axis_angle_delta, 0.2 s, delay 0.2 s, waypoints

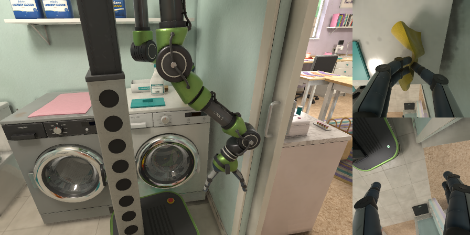R 253 -287 731, 7 -3 -100, 94 -34 8, 126, tips 0 -75 146, 12 74 147, -12 74 147. L 392 429 957, 3 3 -100, 96 -28 2, 0, tips 0 7 146, 12 -7 148, -12 -6 147. Base. Camera -101 -761 1282, 29 87 -41, 95 -33 -2

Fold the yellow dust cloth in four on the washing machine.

right position: 0.0 0.0 0.0; rotation: -0.16 -0.98 -0.09 0.5; index: 0.0 0.0 0.0; middle: 0.0 0.0 0.0
left position: -1.6 0.3 -0.4; rotation: 0.22 0.97 0.09 0.2; thumb: 0.0 -1.0 -0.4; index: 0.0 0.9 -0.4; middle: 0.0 0.7 -0.3
base: 0.0 0.0 0.0
